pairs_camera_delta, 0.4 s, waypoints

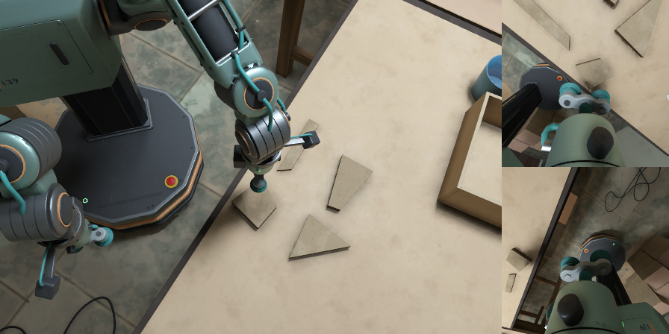R -271 123 700, -1 35 94, -97 22 -10, 40. L 16 12 814, -1 35 94, -6 93 -35, 40. Camera 1683, 1 -35 -94

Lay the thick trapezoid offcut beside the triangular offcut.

R: position x=+0 y=+0 z=+0 | L: position x=-1 y=-51 z=-21 rotation rx=+0.2 ry=+0.0 rz=+0.0
